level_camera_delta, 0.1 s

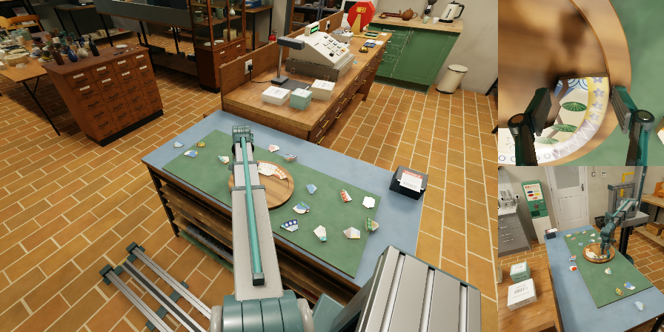R -31 755 763, 0 100 0, -92 0 38, 67. Base. Camera 1601, 0 68 74, 100 0 0

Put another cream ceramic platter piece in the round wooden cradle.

R500498500500500500508 B500500500
